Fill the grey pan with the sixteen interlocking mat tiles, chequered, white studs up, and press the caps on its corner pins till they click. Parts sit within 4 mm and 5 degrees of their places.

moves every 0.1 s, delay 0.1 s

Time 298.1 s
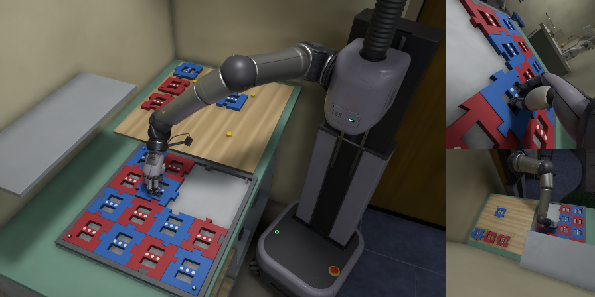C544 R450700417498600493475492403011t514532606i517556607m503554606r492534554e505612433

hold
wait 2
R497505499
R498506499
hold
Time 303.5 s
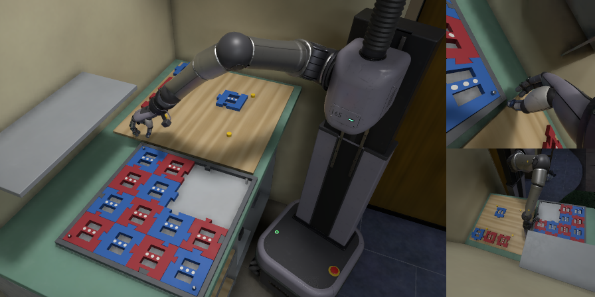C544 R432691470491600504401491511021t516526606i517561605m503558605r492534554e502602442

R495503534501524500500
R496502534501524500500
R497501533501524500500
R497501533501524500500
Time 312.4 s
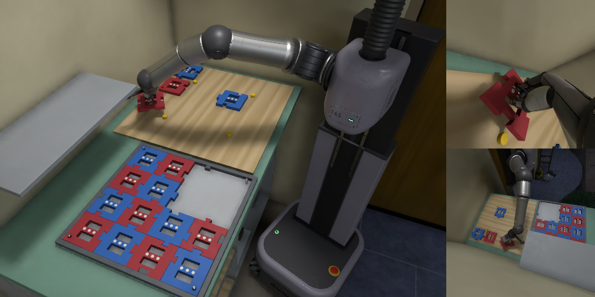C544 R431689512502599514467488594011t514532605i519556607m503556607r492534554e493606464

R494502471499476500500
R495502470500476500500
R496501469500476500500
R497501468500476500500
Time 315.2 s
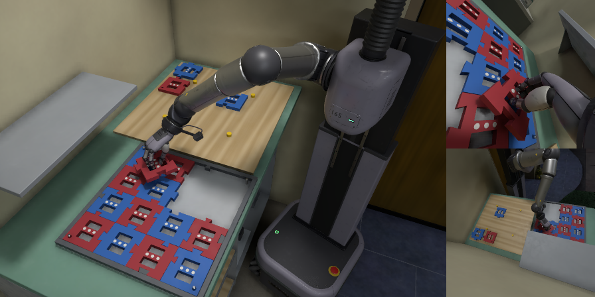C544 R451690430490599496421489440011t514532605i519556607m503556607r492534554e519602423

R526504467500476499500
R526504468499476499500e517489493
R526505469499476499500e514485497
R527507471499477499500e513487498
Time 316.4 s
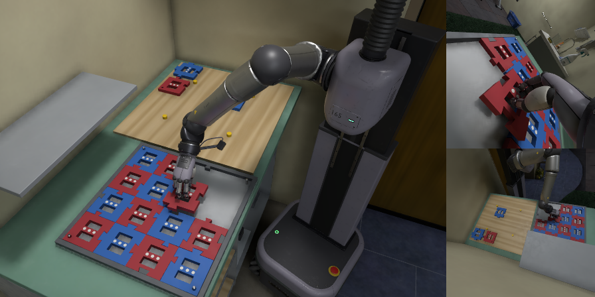C544 R473695408495599491470490405011t514532605i519556607m503556607r492534554e522600422

hold
hold
hold
hold
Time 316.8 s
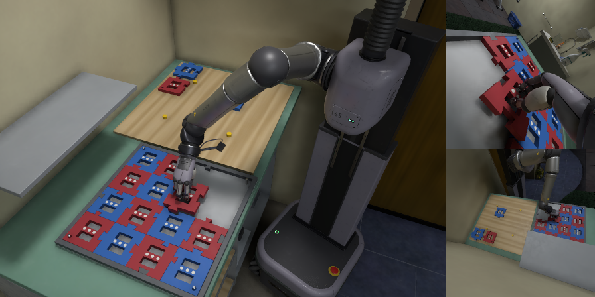C544 R473696409496600491470490405011t514532605i519556607m503556607r492534554e521601422

hold
hold
R499501499
hold
hold
R499501499
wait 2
R500502498498501500500
R501503497496502499500
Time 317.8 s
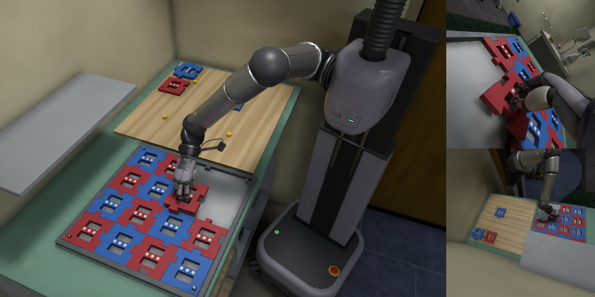C544 R473696408495599491470490405011t513532605i519556607m503556607r492534554e521600422

R501504497
R500504498
hold
hold
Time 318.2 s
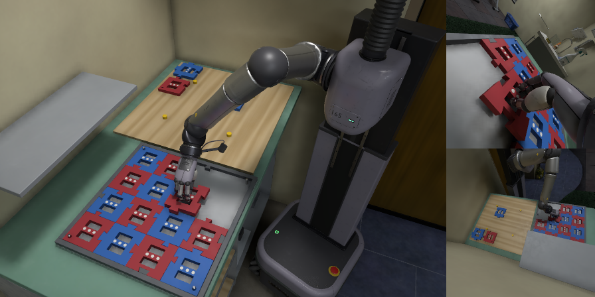C544 R474697407496599488469487406011t514532605i519556607m503556607r492534554e521601422

hold
R499502500
R499503500
R498504500
R498504500
R498504500
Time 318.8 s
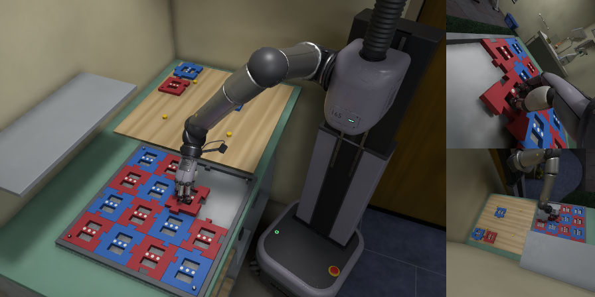C544 R474697408496599488469487406011t514532605i519556607m503556607r492534554e521601422

R498504500
hold
hold
hold
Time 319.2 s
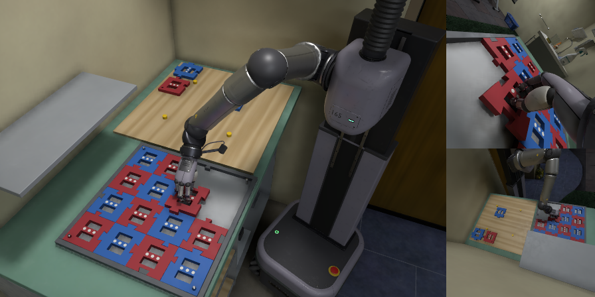C544 R474698408496599488469487406011t513532605i519556607m503556606r492534554e520602422

R498502499
hold
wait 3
R497501499
hold
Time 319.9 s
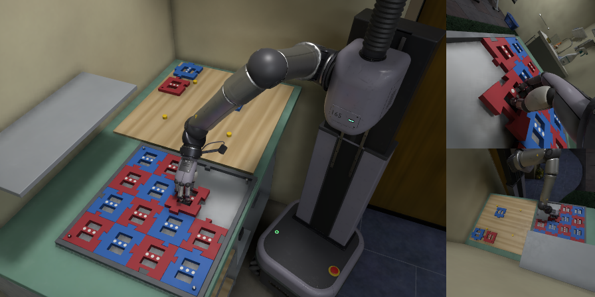C544 R474698408496599488469487406011t514532605i519556607m503555606r492534554e520602422

hold
hold
R498502500
hold
R499503500
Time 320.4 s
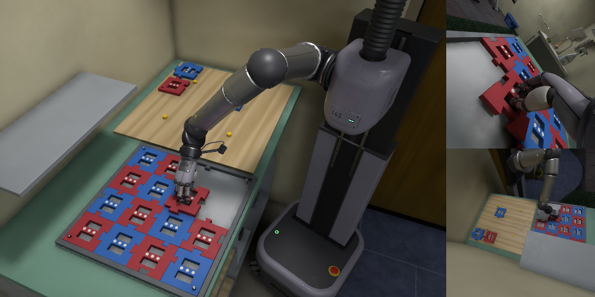C544 R474698408496599488469487406011t514532605i519556607m503555606r492534554e520602422

R499503500
R499503501
R498503501
R498503500
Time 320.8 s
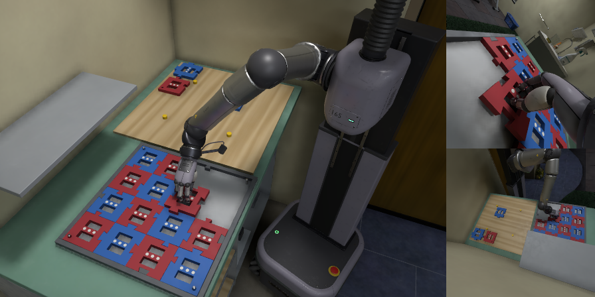C544 R474698408496599488469487406011t514532605i519556607m503555606r492534554e520602422

R498504500
hold
hold
hold
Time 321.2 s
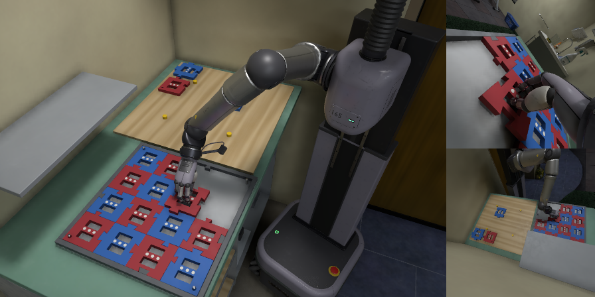C544 R474699408496599488469487406011t514532605i519556607m503555606r492534554e520602422

hold
R498503500
R499505500500500500500
R499506500500500501500
R499507500
R499506500500500502500
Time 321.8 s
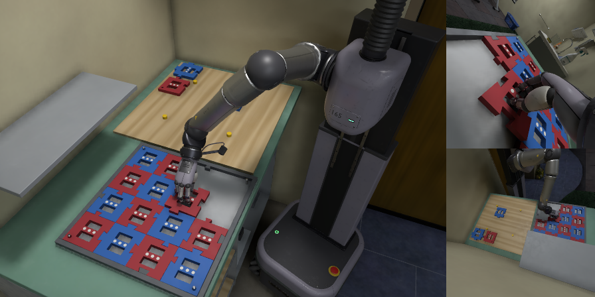C544 R474700408495599488469487406011t514532605i519557607m503555606r492534554e520603422

R499507500
R499508499
R498509499
R498508499
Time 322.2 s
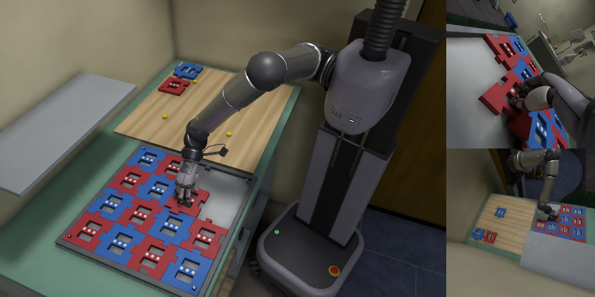C544 R474701408493599488469486406011t513533605i519557607m503556607r492534554e520604421

hold
hold
Rt500497500i500503500m500501500
Rt500493500i500505500m500503500
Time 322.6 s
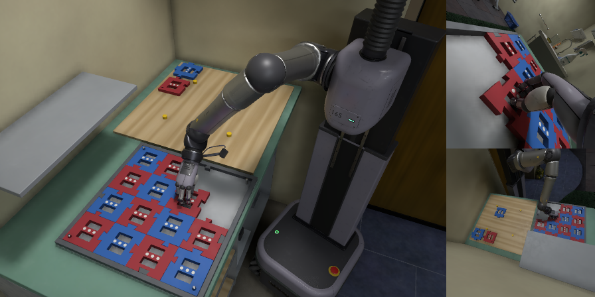C544 R474702408494599488469486406012t513532605i519557607m503556607r492534554e519604422

Rt500491499i500506500m500503500
Rt499490499i500503500
Rt499491500i500499500m500499500
Rt499493501i500497500
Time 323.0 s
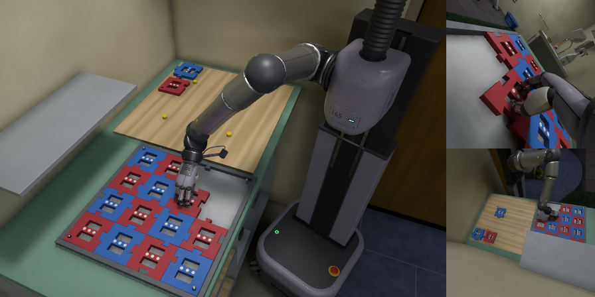C544 R474702407494599488469486406021t513527603i519562607m503558607r492534554e519605421

Rm500497500
Rt498494502m500497500
Ri500499500
Rt498494501m500501500
Rt498494501
